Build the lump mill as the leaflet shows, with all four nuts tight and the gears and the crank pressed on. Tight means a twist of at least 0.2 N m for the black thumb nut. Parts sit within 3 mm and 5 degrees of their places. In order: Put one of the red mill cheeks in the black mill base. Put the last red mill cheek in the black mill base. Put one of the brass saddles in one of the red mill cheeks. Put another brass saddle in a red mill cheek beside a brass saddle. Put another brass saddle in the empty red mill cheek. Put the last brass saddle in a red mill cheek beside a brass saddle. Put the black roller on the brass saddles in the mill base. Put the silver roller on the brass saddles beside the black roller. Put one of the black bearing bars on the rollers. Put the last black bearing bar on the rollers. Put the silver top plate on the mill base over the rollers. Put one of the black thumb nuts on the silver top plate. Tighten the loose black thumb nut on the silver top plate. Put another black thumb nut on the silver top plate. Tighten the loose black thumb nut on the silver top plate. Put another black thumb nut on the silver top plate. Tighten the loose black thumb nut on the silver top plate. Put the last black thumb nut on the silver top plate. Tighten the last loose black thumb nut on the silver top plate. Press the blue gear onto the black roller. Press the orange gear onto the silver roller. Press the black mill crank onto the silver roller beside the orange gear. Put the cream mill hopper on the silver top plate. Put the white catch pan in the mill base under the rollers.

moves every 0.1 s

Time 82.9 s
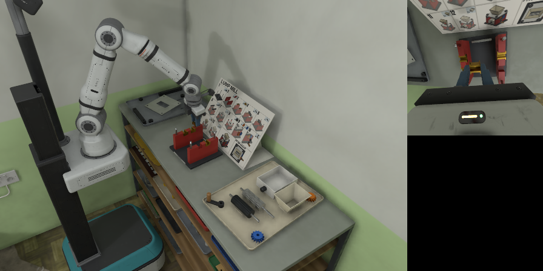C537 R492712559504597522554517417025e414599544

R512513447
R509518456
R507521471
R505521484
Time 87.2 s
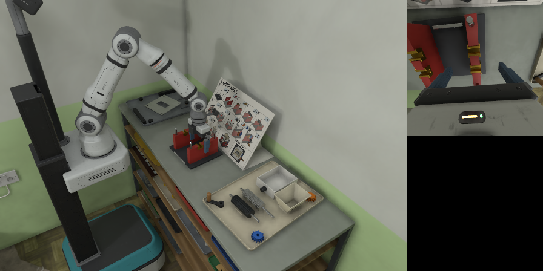C537 R495730543499600499556500417110e428606543

R502492497
R505484492
R513485478
R521491463
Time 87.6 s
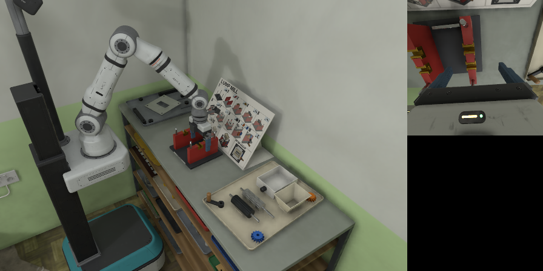C537 R497725539499600499556499417110e427606541

R529497452
R532498447500499500500
R532499446
R531499446
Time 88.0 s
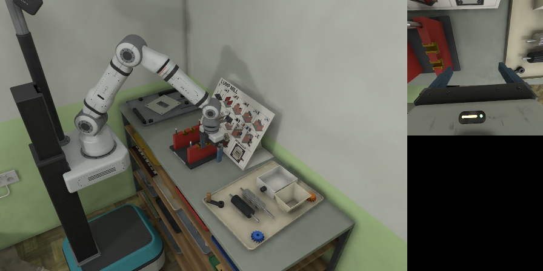C537 R510724518499600500557500418110e435612531

R531500446
R530500445500499499500
R530501445
R530502445
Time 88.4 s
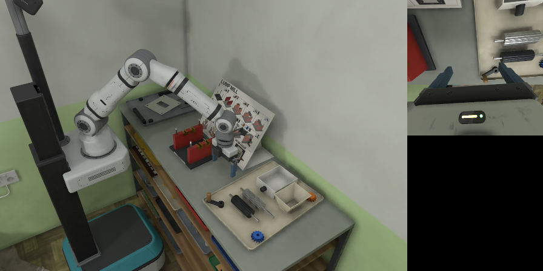C537 R522724495499600500558501419110e444622520

R530504446499499500500
R530507448
R527510454
R522514463
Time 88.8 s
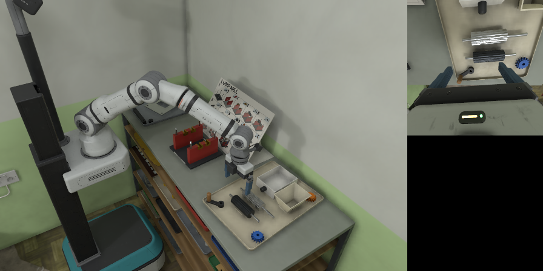C537 R534727473499600500559501419110e454638508

R515517475
R509518486
R505511494
R502504498
